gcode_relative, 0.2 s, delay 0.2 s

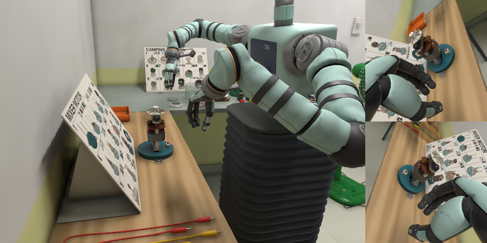R 403 -185 187, 0 0 -100, 47 88 0, 25, tips 13 21 104, 20 58 105, 6 58 106. L 401 256 188, 0 0 -100, -47 88 0, 20, tips 13 -23 104, 21 -56 106, 6 -56 106. Base. Camera 594 889 452, -21 -91 -36, -98 21 4

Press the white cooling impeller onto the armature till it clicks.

M2
